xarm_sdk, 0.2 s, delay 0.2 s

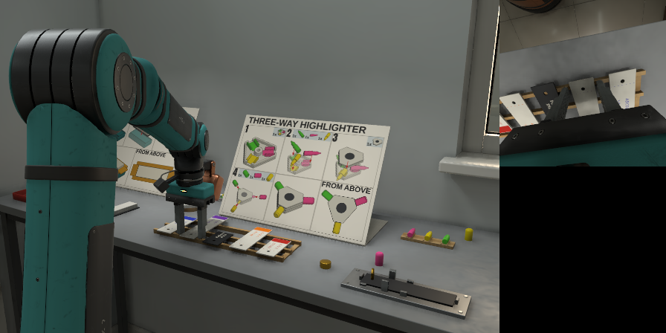R 557 447 25, 0 0 -100, -34 94 0, 51. Camera -53 -457 455, 64 73 -24, 75 -66 0
arm.set_servo_cartesian([557.0, 446.5, 24.8, -179.9, -0.3, -160.1])
arm.set_gripper_position(394)

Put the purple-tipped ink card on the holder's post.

arm.set_servo_cartesian([557.0, 447.0, 23.6, -179.9, 0.2, -160.1])
arm.set_gripper_position(277)
